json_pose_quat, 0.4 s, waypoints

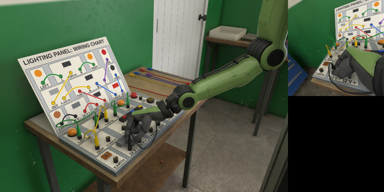R 496 -123 871, 50 53 -68, 72 -69 -1, 0, tips 17 38 124, 17 58 126, 7 45 63, -10 44 56. Camera 557 438 1332, -16 -87 -47, -98 17 1
{"arm": {"position": [0.496, -0.123, 0.871], "rotation": [0.159, -0.844, -0.360, -0.364], "gripper": 0.000, "thumb": [0.017, 0.038, 0.124], "index": [0.017, 0.058, 0.126], "middle": [0.007, 0.045, 0.063], "ring": [-0.010, 0.044, 0.056]}}

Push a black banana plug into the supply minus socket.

{"arm": {"position": [0.495, -0.123, 0.867], "rotation": [0.162, -0.846, -0.361, -0.357], "thumb": [0.019, 0.065, 0.111], "index": [0.021, 0.031, 0.112], "ring": [-0.010, 0.043, 0.055]}}
